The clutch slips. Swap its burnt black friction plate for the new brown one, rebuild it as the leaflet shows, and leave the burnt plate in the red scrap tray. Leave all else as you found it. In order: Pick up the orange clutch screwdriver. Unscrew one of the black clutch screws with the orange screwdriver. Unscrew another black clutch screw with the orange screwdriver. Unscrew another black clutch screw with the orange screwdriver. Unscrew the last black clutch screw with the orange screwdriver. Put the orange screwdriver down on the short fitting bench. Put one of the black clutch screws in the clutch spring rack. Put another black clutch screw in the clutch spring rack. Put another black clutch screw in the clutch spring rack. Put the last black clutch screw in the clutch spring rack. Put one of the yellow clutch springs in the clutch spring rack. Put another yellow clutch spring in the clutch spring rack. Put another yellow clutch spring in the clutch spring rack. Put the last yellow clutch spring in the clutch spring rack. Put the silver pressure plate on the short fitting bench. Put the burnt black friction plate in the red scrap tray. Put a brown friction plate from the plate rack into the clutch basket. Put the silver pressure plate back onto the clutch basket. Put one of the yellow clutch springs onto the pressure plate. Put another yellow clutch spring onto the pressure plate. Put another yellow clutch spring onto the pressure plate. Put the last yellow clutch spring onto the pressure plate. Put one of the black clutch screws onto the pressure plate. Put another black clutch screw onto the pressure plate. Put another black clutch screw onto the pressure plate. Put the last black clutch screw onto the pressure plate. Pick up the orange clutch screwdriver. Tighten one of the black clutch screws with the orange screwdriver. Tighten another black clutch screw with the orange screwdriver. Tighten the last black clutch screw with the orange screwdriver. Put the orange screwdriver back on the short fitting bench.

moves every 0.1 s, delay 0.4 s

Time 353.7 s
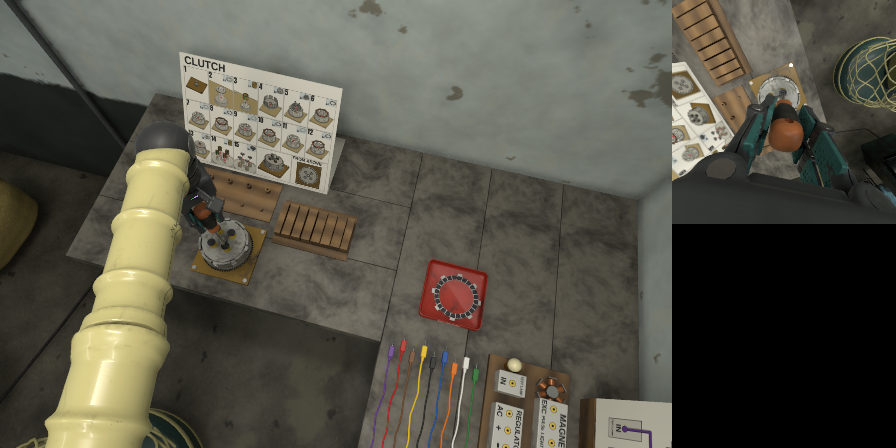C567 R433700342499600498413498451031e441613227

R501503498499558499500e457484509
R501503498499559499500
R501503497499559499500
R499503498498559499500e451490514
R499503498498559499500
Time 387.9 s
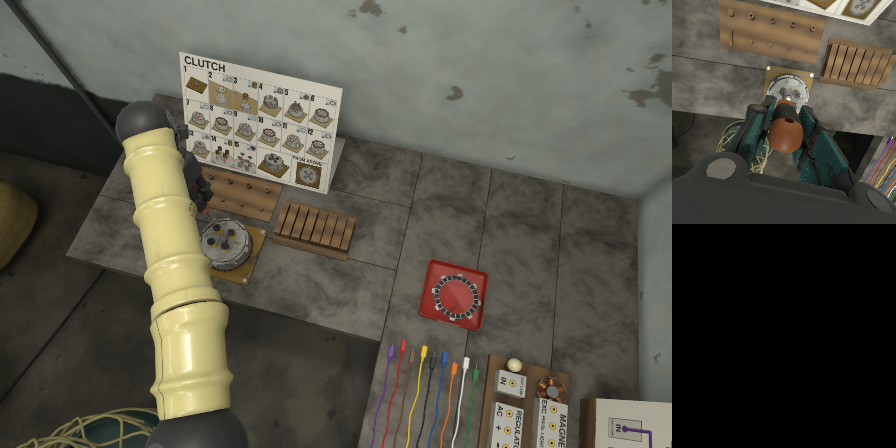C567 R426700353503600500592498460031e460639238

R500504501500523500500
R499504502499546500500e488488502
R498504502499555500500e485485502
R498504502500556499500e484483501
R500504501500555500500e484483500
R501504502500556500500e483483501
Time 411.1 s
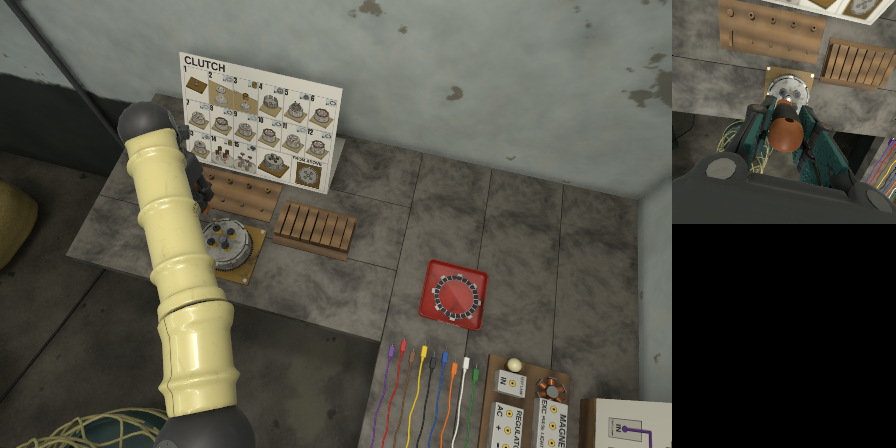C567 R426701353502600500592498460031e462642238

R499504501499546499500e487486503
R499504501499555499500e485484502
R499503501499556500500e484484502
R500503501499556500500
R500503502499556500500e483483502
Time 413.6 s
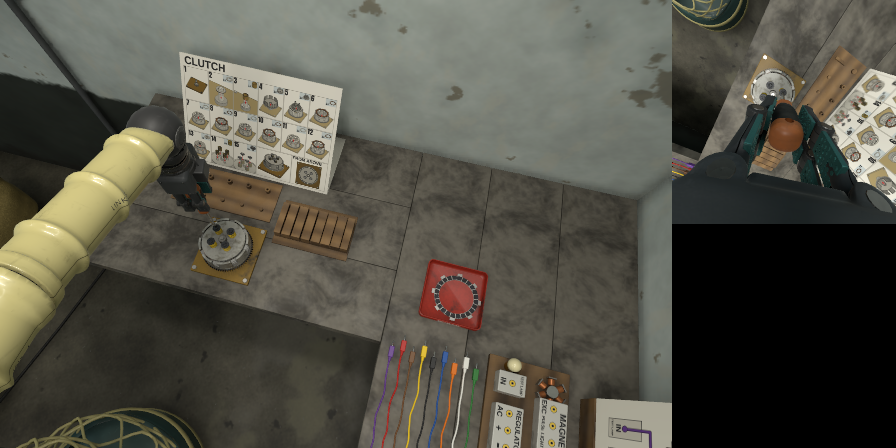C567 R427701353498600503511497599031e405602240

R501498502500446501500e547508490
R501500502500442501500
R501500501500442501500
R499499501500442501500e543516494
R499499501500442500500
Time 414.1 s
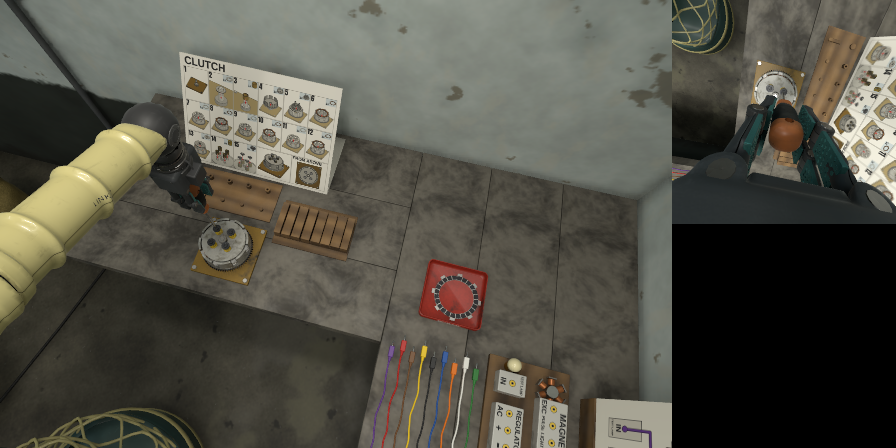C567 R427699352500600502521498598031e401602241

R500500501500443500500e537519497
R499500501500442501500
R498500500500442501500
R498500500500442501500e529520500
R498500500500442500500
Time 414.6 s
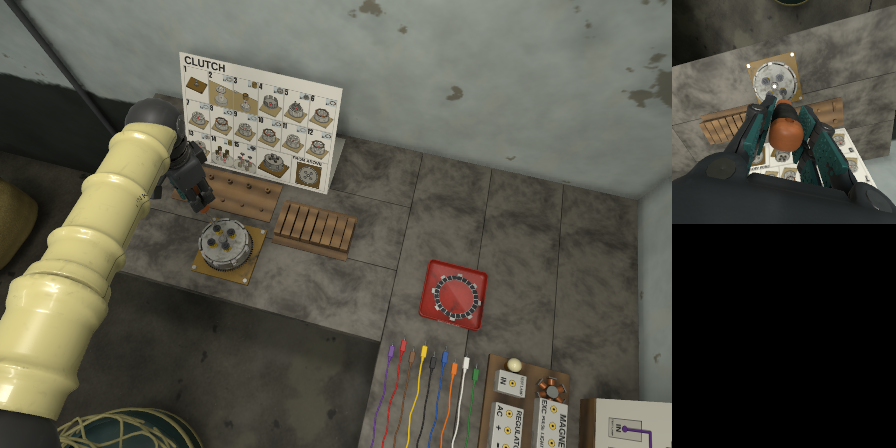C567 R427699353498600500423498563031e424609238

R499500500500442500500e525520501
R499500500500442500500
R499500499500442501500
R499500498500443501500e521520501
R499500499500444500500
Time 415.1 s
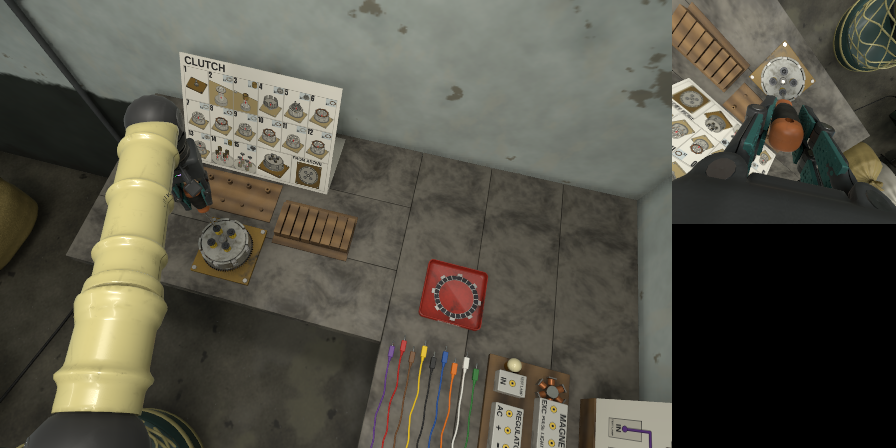C567 R427699353498600498404498471031e441620237

R499501499500444500500e518519501
R499500499500444500500
R500499499500445500500e516518500
R499499499500445500500
R500500499500445500500
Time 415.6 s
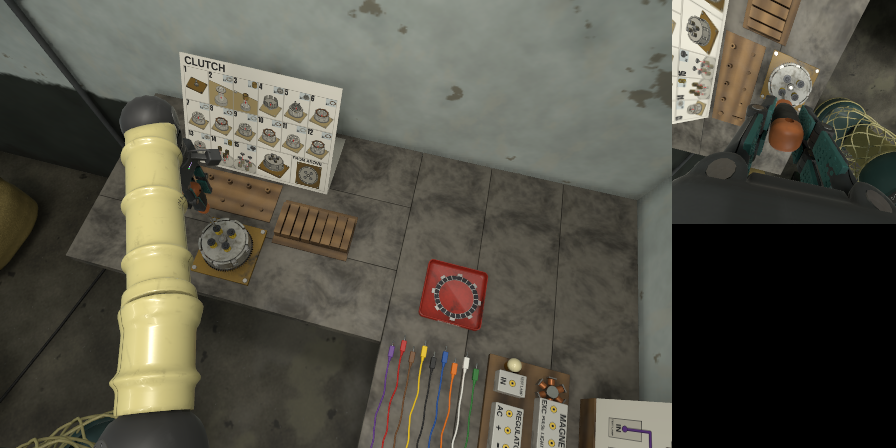C567 R427699353501600497481497402031e452630238

R499503500500455500500e512516502
R499506501500477500500
R499508502
R499505501499499500500
hold
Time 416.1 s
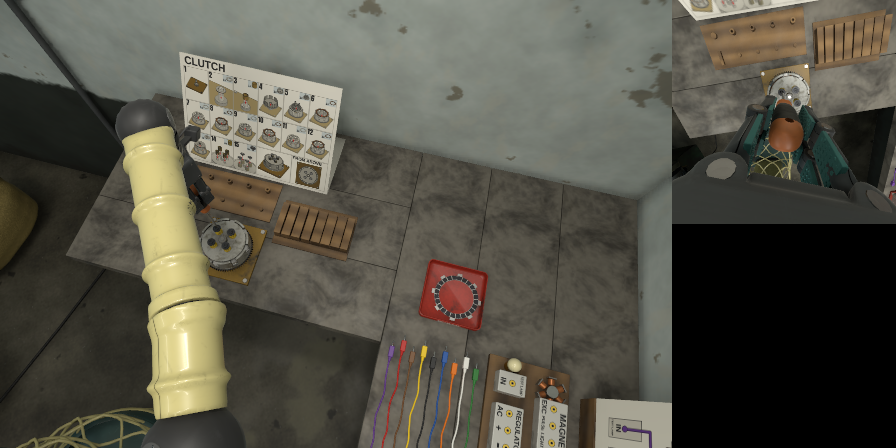C567 R427699353503600500582497442031e460639238

hold
R500504500500513500500
R500505501500524499500
R499505501499528499500
R499505501499529499500e493493502
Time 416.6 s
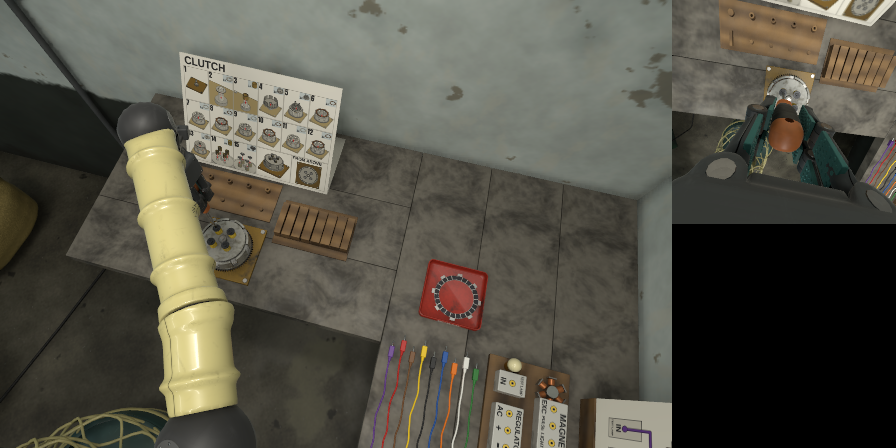C567 R426701353502600500592498461031e462642238

R500505501500529500500e495495501
R501505500500529500500e494494501
R500505501499528500500
R500504501499528499500
R500505501499529499500
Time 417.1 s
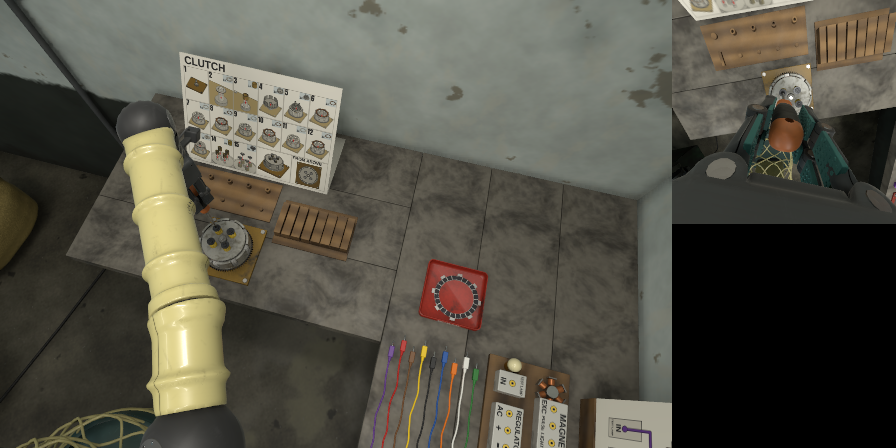C567 R426701353503600499571497430031e459639239

R501505500500529500500
R500505500500529499500e493493501
R500505501499529499500
R500505501499529500500
R501505501499529500500
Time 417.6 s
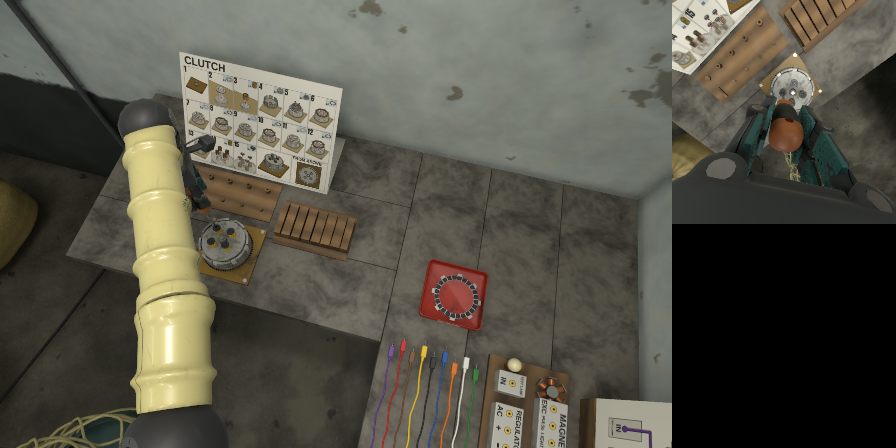C567 R426701354502600498527498404031e455634239

R501505500500528500500
R500505500499528499500e492493501
R500505500499529499500
R501505501499529500500
R501505500499529500500
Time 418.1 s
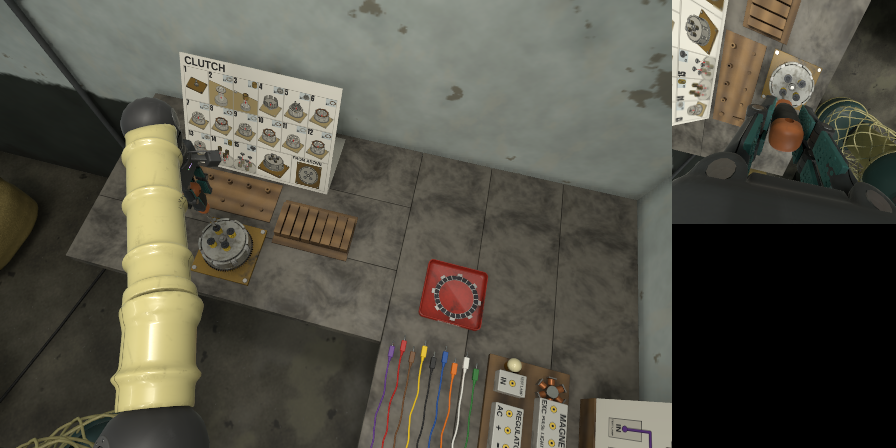C567 R426701354501600498475498403031e451629239

R500505500499529500500
R500505500499529499500e490492501
R500505500499529500500
R501505500499529500500
R501505500499528500500
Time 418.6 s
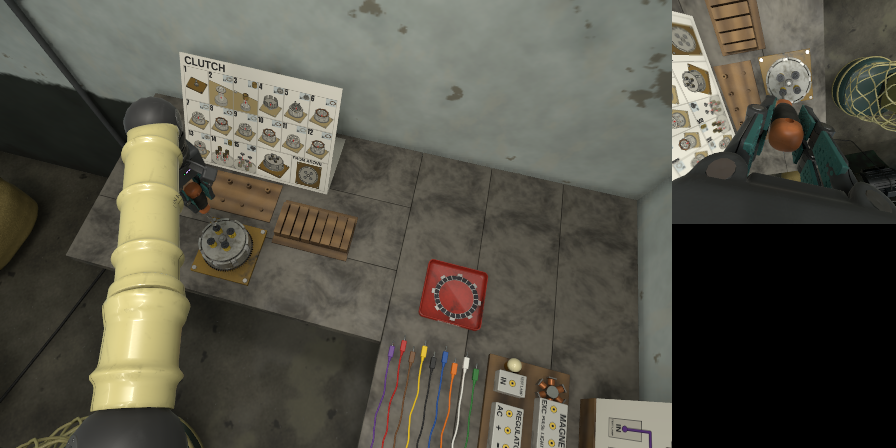C567 R426701354499600498430498428031e446625238

R500505500499529500500
R499500501500494500500
hold
hold
hold
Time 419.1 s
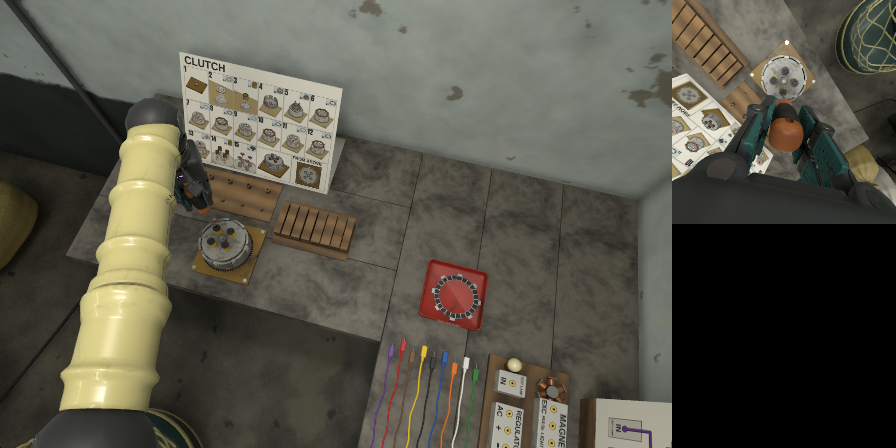C567 R427701354498600498404498472031e440620238

hold
R500502500500503500500
R500504499500506500500
R500504499500507500500e501500499
R500504499500507500500
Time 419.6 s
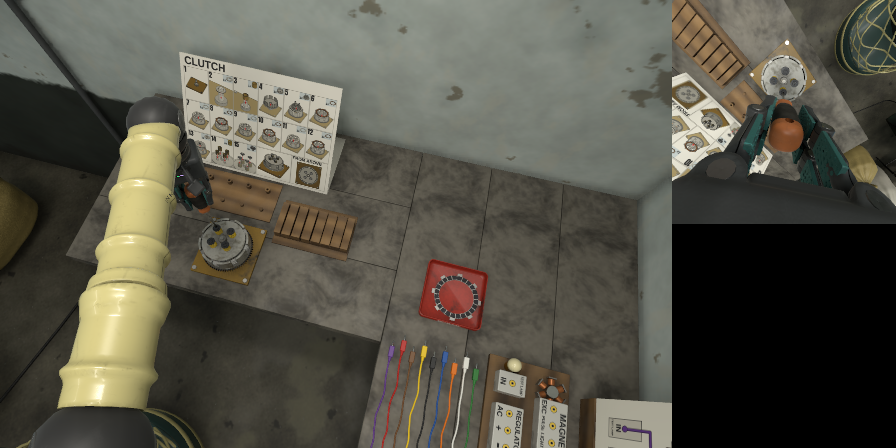C567 R426701354498600498406498467031e440620238

R501504500499507500500
R501504500499508500500
R500504500499508500500
R500504500499507500500
R500504500499508500500
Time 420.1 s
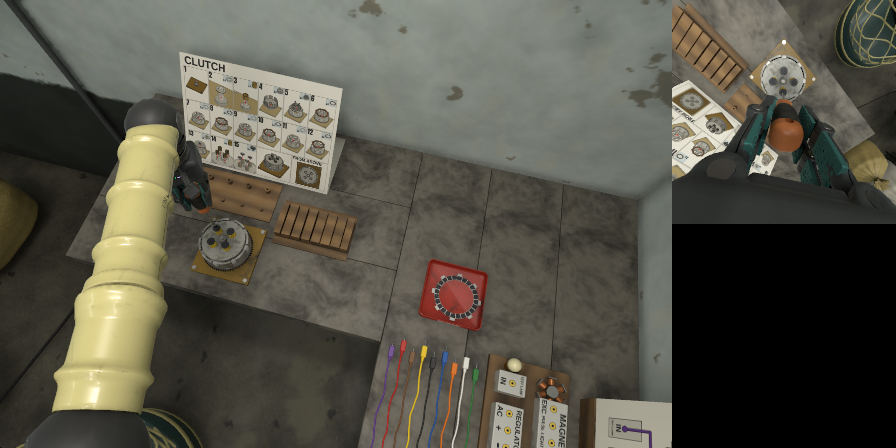C567 R426701354498600499403498475031e440619238

R500504500500508500500
R500504500500507500500
R500500501500499500500
R500500501
hold
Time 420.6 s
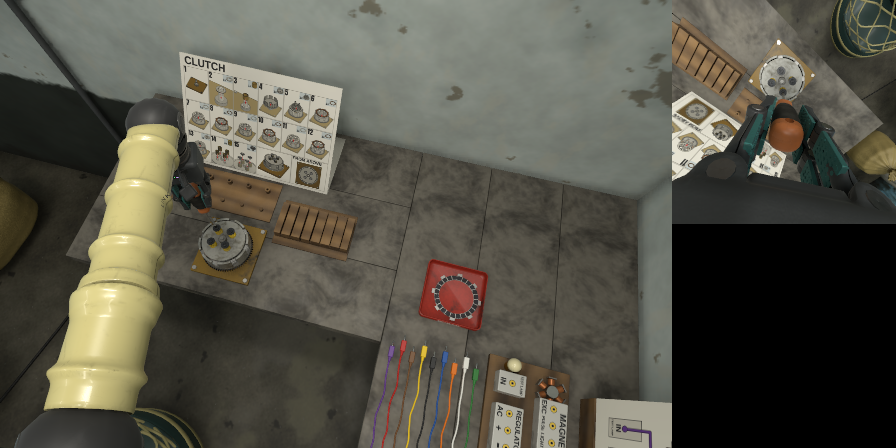C567 R427701354498600499401498487031e438618238

hold
hold
hold
R500500500500498501500
R500499500500496501500
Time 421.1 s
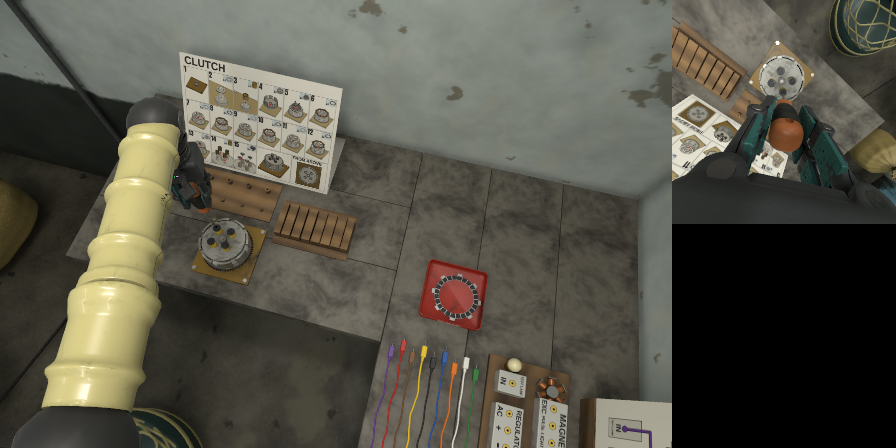C567 R427701354498600498401498489031e437618238

R500497500
R500495500
R499494500
R499496499
hold
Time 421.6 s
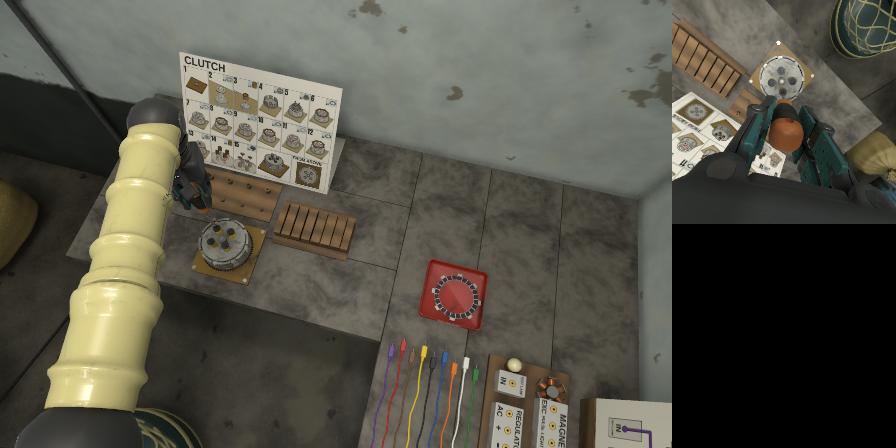C567 R427701354498600498401497485031e438618238

R500500500500499500500
hold
hold
R494492502500479499500
R489485503500457499500e511510503
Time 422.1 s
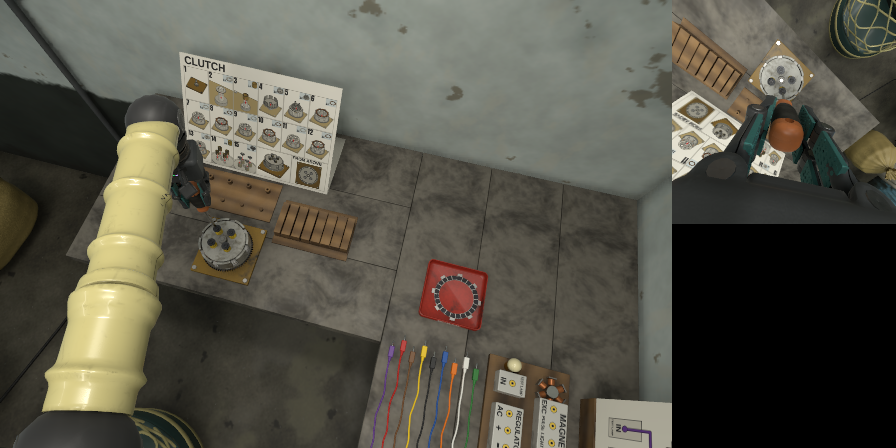C567 R427699354497600498401497485031e438617237

R486483503500449499500e512512504
R484485503500449499500e509511506
R478488505499449498500e504510509
R471491506499449497500e500508512
R466496506499449496500e497506512
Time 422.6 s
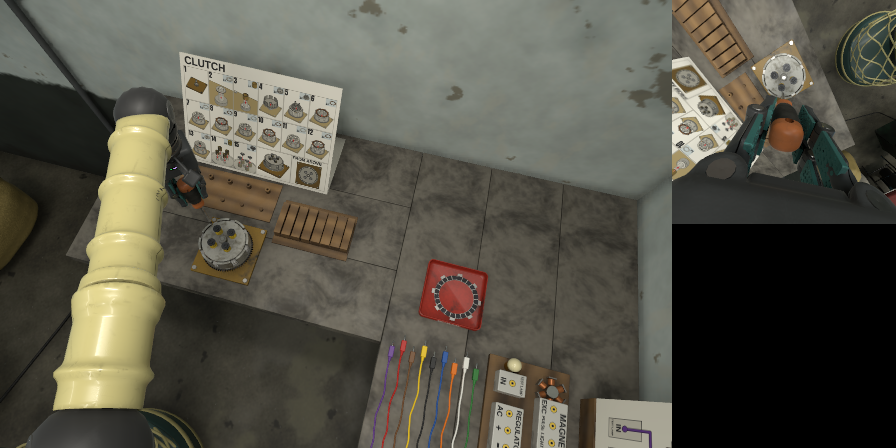C567 R424695355499600498416498446031e440620238

R463498503501449494500e496502508
R459502497504450491500e496497500
R455506490507451488500e498493492
R454513482511453485500e502489483
R455521476515455483500e504487477
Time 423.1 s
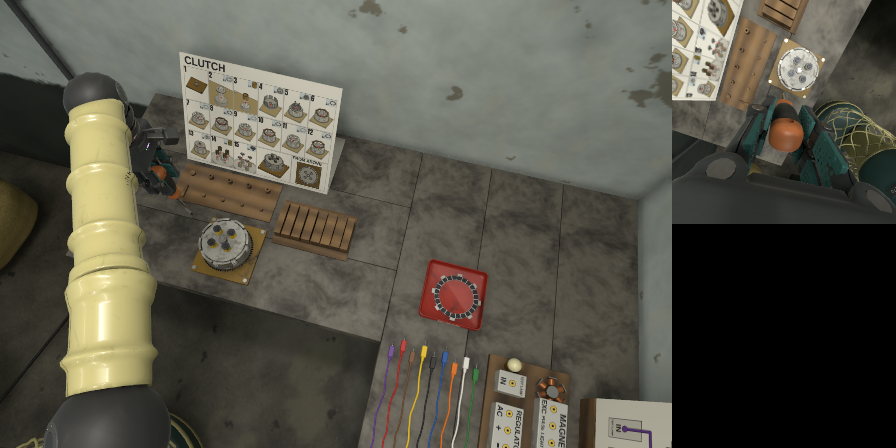C567 R410691357507600499495499400031e442624243

R459529471519461481500e504486474
R464536469521468482500
R470539472521476485500e479474480
R477538476519485489500e461468487
R480537477518490490500e457474499
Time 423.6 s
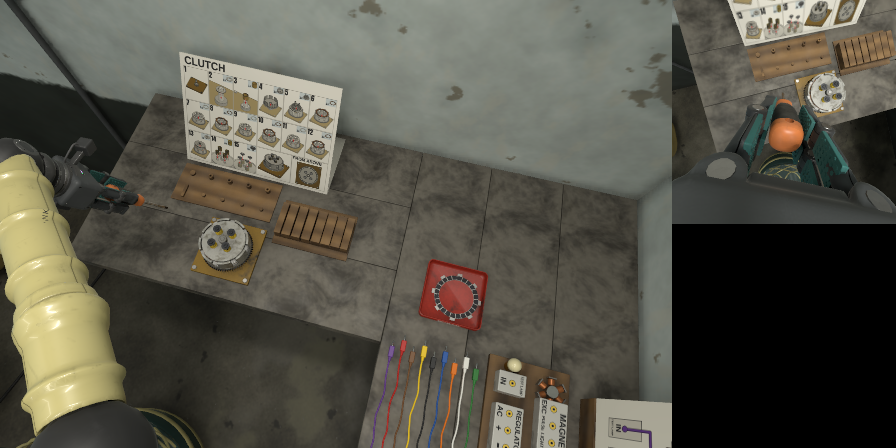C567 R388696351523593527570504429031e441620237

R485539480518493492500e470492518
R490541483518495493500e483510536
R491543485519497493500e487524551
R490547487521498493500e480537568
R489552488523498493500e470551582
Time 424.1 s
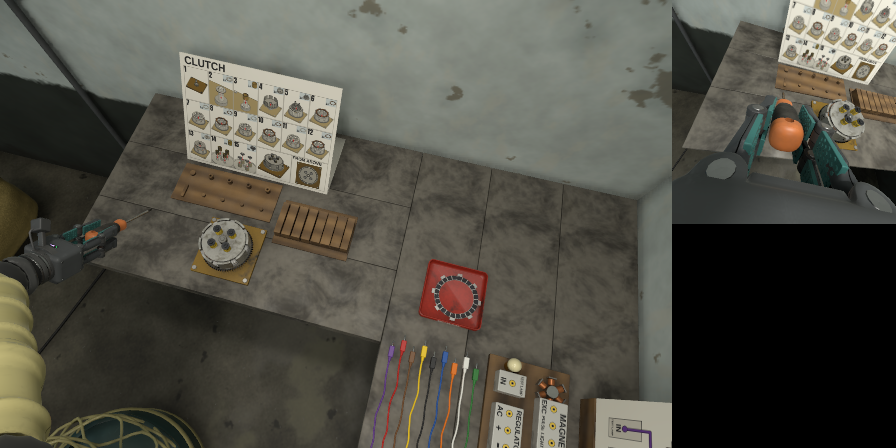C567 R372718336527565571594499465031e428607230

R490554492522498493500e461562586
R491554496521499494500e457571581
R493549497519499495500e451568568
R496542498514500495500e442552550
R499531499510501497519e444533533
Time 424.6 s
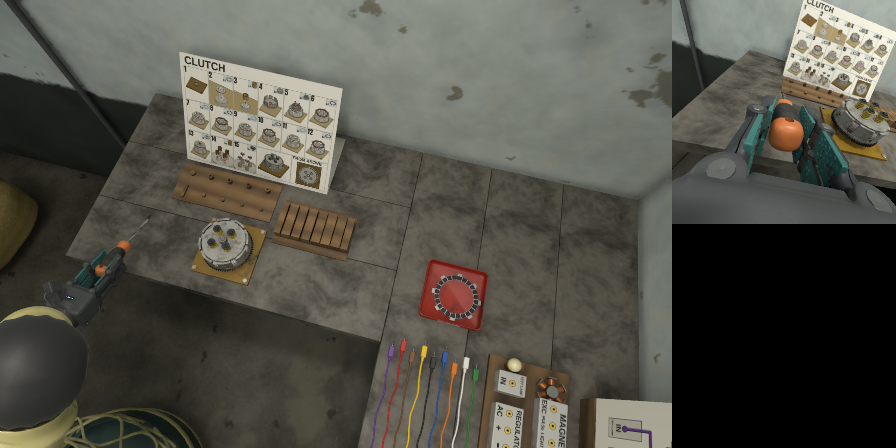C567 R368740329529534590595499470031e418622260

R500515500505501498500e468516516
Re490504504
hold
hold
hold
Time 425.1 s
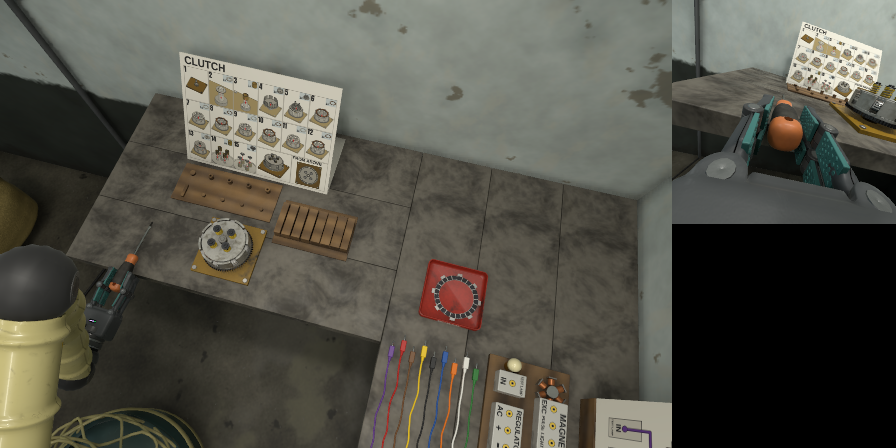C567 R364765327527503596596500473047e391651291

hold
hold
hold
R500500501
R501500501
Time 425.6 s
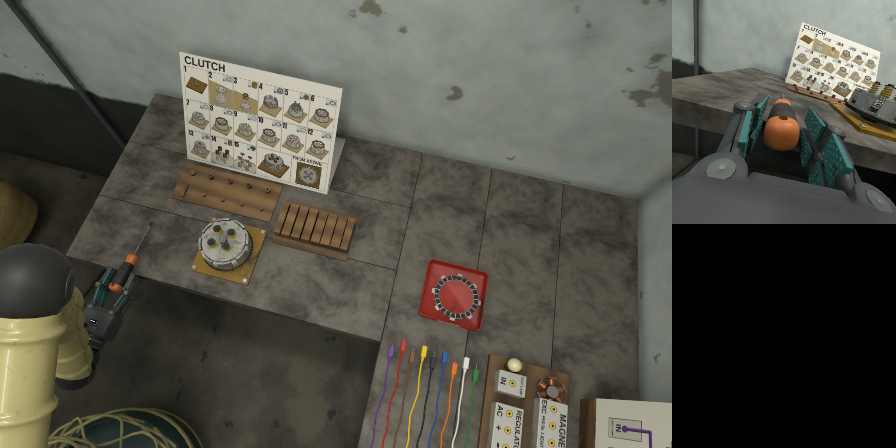C567 R364765327528503596596500472050e389652292

hold
hold
R499498500490499503500
R498496500479498506500e527458470
R497494498475498507500e534452462
R498495498474499507500e533454459
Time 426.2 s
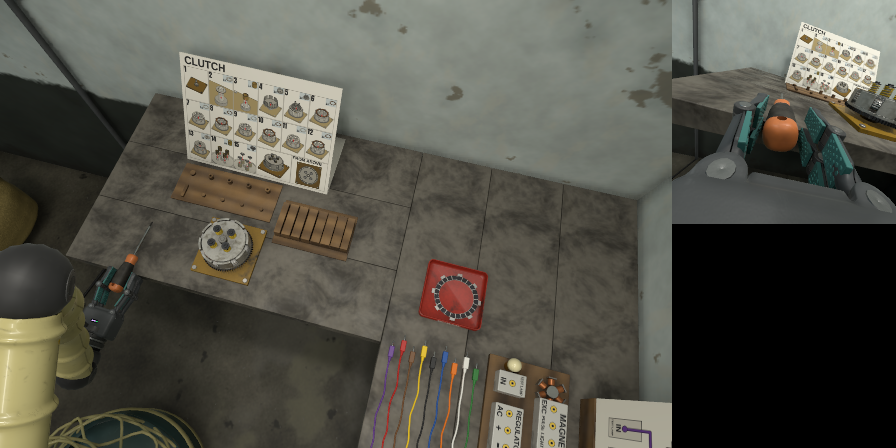C567 R365765328528503596596500472050e389652292

R498496498474500507500e530457457
R499496498474500508500
R500496499474499508500
R500497500474499507500
R500498501474500507500
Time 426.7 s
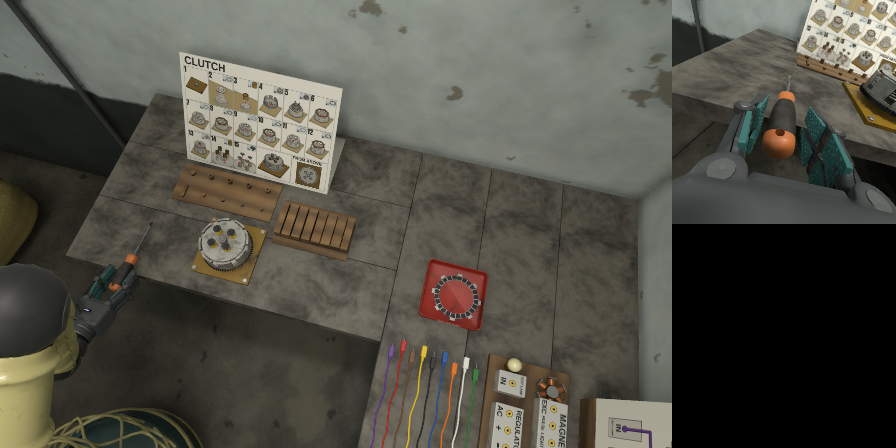C567 R364764327525540588596499473050e400634278

R499499501475500507500
R499499502479500506500e462472480
R499499502485500505500e454478487
R500499502488500504500e459484491
R501499502488500503500e483493497
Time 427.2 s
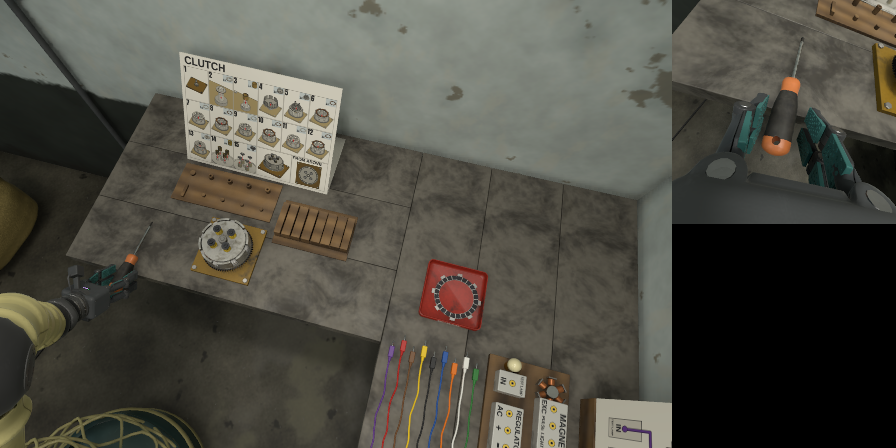C567 R364763327517578560596499473050e406616259

R501500503487500503500e528508503
R500502502485500504500
R501502501483500505500
R501502501479500506500
R500502501477500506460
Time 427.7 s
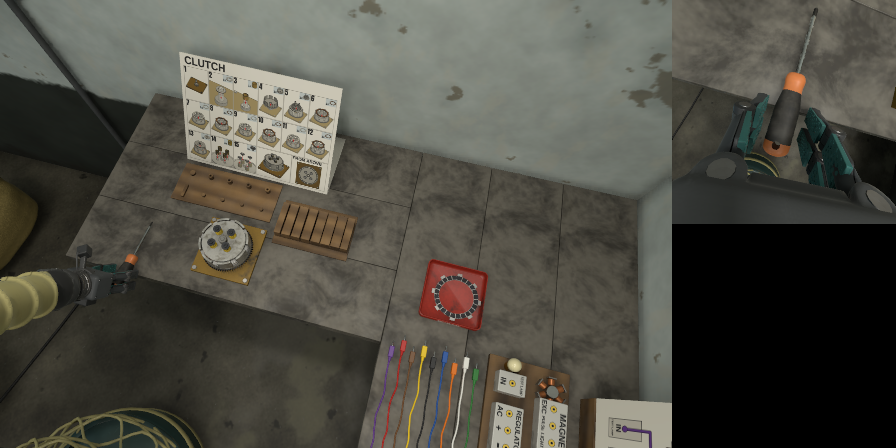C567 R364762328511592537596499474050e389606252

R501502501483500505460
R500501500493500502460
R499499499499500500467
hold
hold
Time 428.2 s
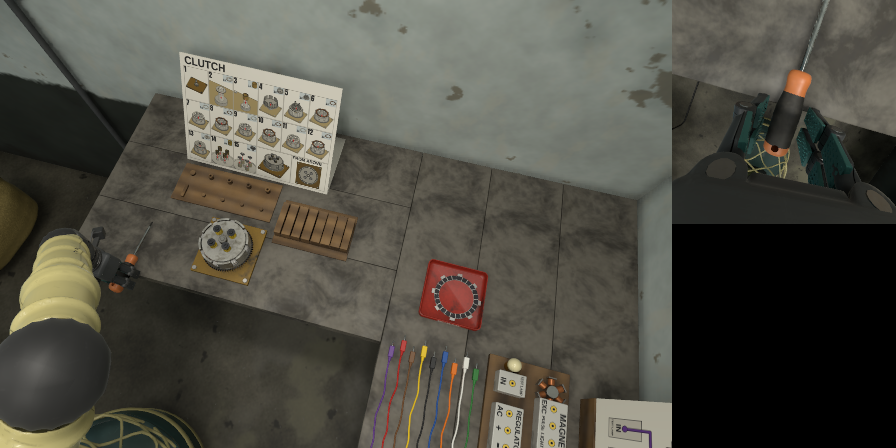C567 R364763329501600503596500474042e422624259

hold
hold
hold
hold
R499484505500506500500
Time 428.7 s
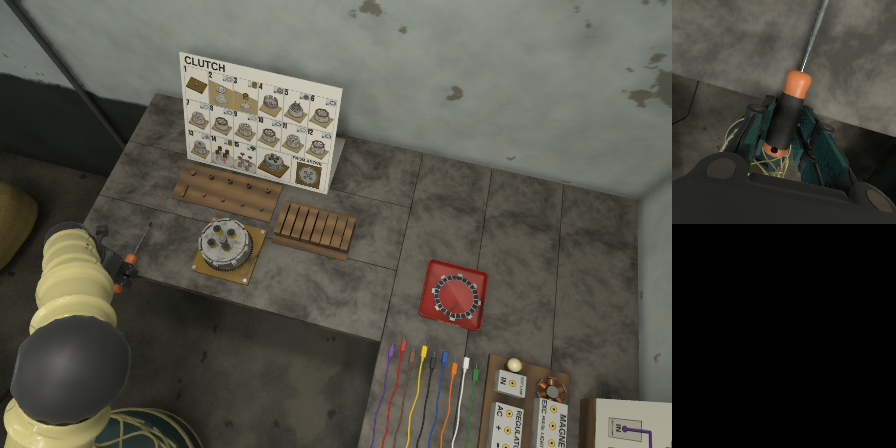C567 R364763329500600500596500474032e426628260

R499471511500513500500
R497476521500523500500
R496490530500531500500
R496499535499535500500
R496500535500536500500
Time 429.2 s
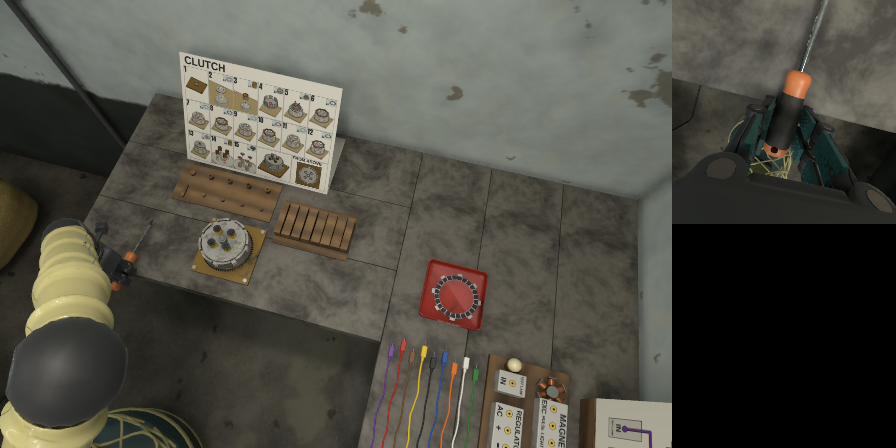C567 R364759331500600500595500468032e426627260

R497499534501536499500
R496499533501535499500
R496500534501535500500e472504516
R497500534501535500500e472506516
R497502533501535499500e470507516
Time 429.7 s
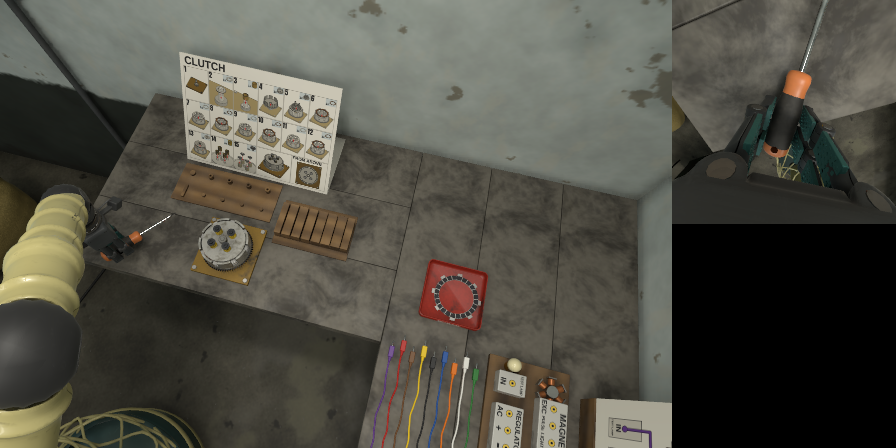C567 R362755345499600499565499424032e413624264

R496505532501534499500e469510517
R496517524501524500500
R498526514501514500500
R500520505501506500500
hold
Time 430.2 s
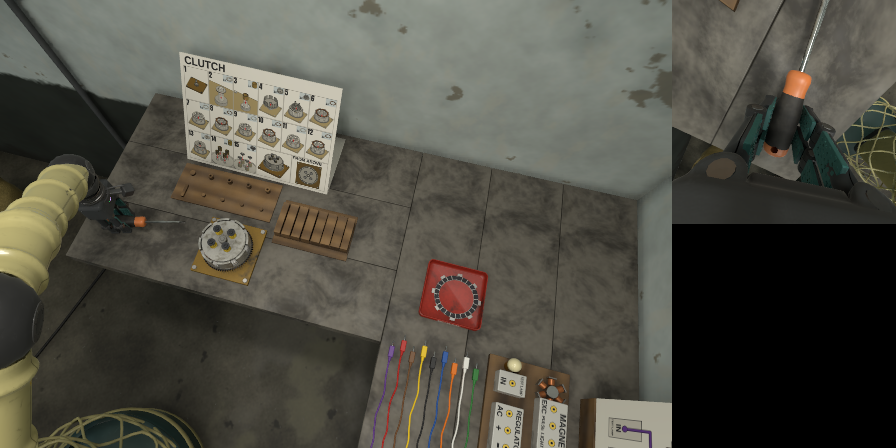C567 R360755365500600499497499400032e397627273

hold
hold
R500500500499500500518
hold
R500500500
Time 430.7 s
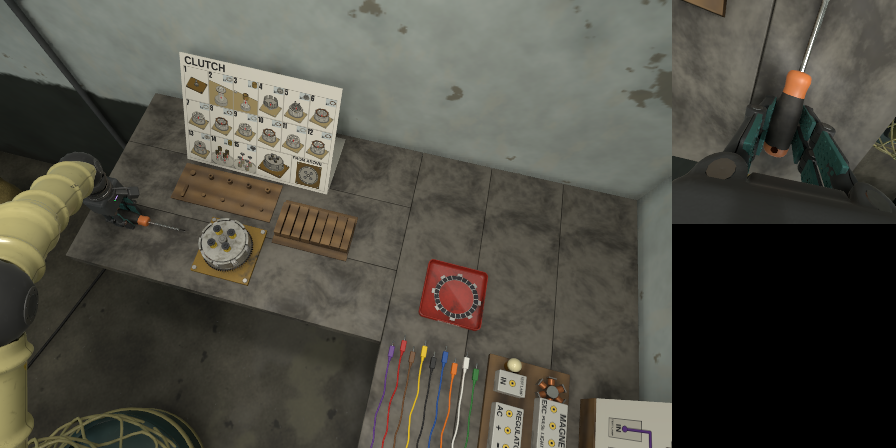C567 R359763370500600500478500403032e390633279

hold
R500497500
R500482500
R500465500501500500530
R500451499
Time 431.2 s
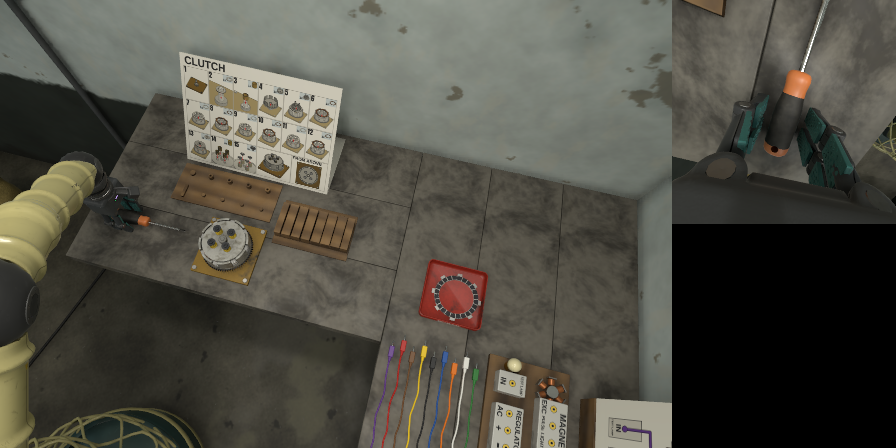C567 R359763370500600500478499403050e390633280

R500447498
R500452499
R499460499499500500500
R499478500
R500493501
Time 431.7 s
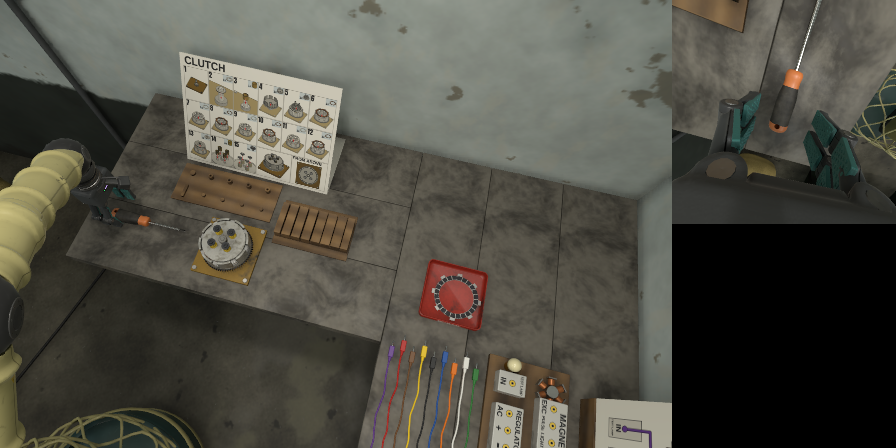C567 R360747370500600501478501403080e391626274

hold
hold
hold
hold
hold
